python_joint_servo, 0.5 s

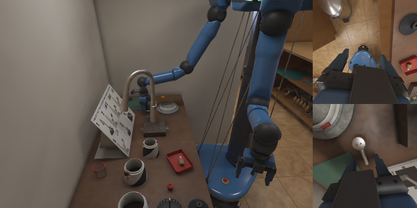R joints 8 23 60 0 -83 -160, 561 -286 34, 0 0 -100, 48 88 0, 56. L joints 50 7 102 0 -110 1, 331 520 146, 0 0 -100, 78 -62 0, 94. Torso joints 727. Base. Camera 803 867 780, -24 -82 -51, -95 30 -4
right.servo_j([0.146, 0.400, 1.053, 0.001, -1.453, -2.790])
right.gripper.move(0.056)
left.servo_j([0.881, 0.131, 1.787, -0.002, -1.920, 0.018])
left.gripper.move(0.094)
torso.move(0.727)
base.move(0.000, 0.000, 0.000)

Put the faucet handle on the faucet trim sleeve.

right.servo_j([0.144, 0.386, 1.153, 0.001, -1.541, -2.787])
